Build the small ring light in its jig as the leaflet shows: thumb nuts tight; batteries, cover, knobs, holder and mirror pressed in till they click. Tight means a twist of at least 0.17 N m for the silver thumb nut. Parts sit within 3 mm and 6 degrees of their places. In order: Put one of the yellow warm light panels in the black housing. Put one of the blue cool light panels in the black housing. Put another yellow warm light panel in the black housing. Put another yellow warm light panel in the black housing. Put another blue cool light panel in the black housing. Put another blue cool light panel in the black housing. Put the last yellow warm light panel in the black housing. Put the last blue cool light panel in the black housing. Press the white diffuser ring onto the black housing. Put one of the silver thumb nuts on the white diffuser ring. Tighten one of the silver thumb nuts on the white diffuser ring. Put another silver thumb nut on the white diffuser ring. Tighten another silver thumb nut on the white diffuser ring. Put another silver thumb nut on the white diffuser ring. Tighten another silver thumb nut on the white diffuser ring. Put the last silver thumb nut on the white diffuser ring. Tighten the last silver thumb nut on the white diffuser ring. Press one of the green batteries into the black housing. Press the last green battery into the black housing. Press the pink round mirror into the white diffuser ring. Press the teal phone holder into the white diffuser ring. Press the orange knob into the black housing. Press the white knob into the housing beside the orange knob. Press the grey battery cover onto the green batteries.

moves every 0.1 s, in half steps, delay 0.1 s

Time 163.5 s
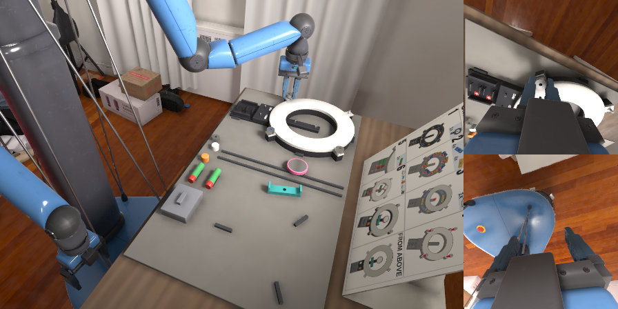C544 R406713356500600500453500412094e355598381 L551646482500600500599500486023e474603464

L500504500
L500508500499508499500
L500506500499546499500
L499504501500586500500
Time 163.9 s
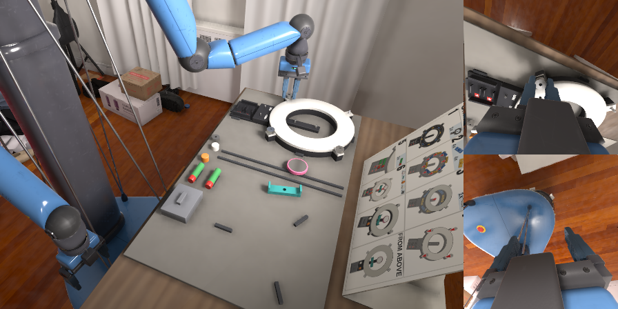C544 R406713356500600500453500412094e355598381 L551647482500600500598500479023e474603464

L499504501500604500500
L499504501500608500500
L499502501500608500500
L499502501500608500500
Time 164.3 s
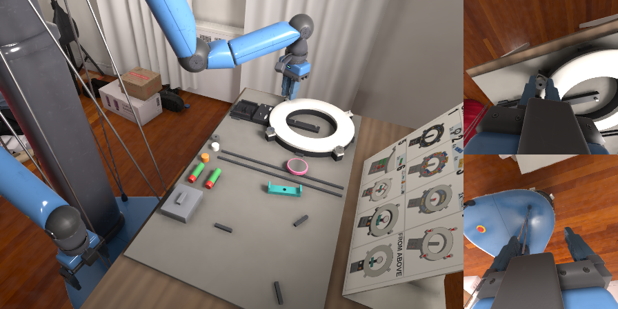C544 R406713356500600500453500412094e355598381 L551647482500600500556500417023e474603464

L499502501500608500500
L499502501500608500500
L499502501500608500500
L499502504500608500500
